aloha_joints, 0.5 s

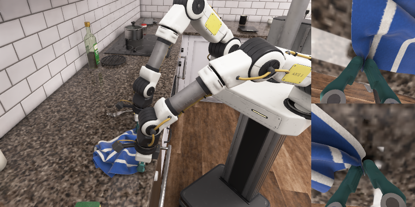R joints 7 42 4 108 -16 23 38, 480 -212 14, 13 -6 -99, -47 -88 0, 2. L joints -18 63 9 65 -7 43 -14, 572 -46 16, 13 -11 -99, -64 -77 0, 3. Torso joints 742. Camera 785 332 557, -48 -67 -56, -81 58 0
[-0.308, 1.106, 0.153, 1.130, -0.121, 0.750, -0.250, 0.04, 0.121, 0.730, 0.077, 1.885, -0.271, 0.405, 0.661, 0.03, 0.742]

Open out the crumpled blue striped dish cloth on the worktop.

[-0.306, 1.091, 0.154, 1.145, -0.119, 0.742, -0.247, 0.07, 0.121, 0.720, 0.078, 1.887, -0.273, 0.403, 0.658, 0.00, 0.742]
